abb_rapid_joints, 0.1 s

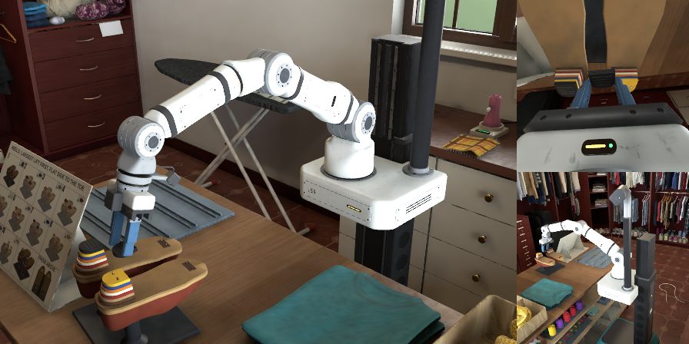R joints -4 54 50 -2 58 7, 843 53 211, 31 -1 -95, 3 100 0, 43. Torso joints 505. Base. Camera 1305 980 806, -61 -68 -41, -74 68 -2
MoveAbsJ [-4.5,54.2,50.1,-2.3,57.6,7.2], vmax, fine, tool0;
g_MoveTo 42.5;
Set_torso [505.0];
Set_base [0.0,0.0,0.0];

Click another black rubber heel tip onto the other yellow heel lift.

MoveAbsJ [-7.7,60.3,39.1,-6.5,58.1,15.3], vmax, fine, tool0;
g_MoveTo 32.9;
